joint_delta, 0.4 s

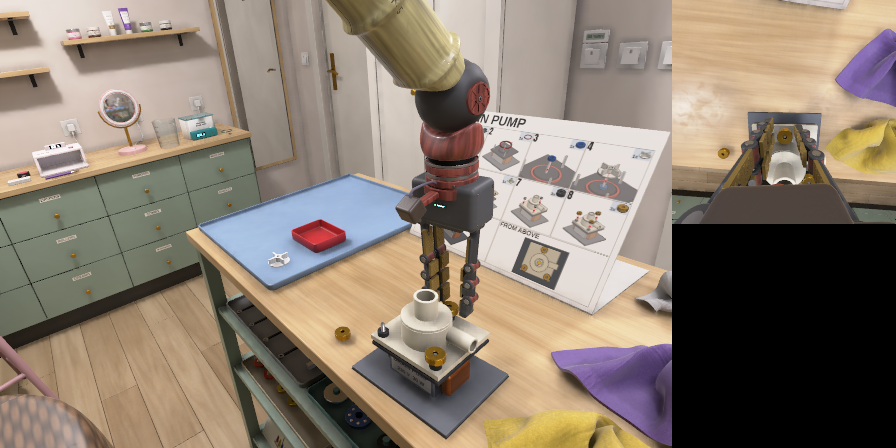R joints 7 21 31 85 0 43 -11, 630 -67 100, 1 0 -100, 8 -100 0, 32. Torso joints 255. Camera 209 -385 466, 54 73 -42, 77 -63 -11

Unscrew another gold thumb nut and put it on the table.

R508500500501500500941499
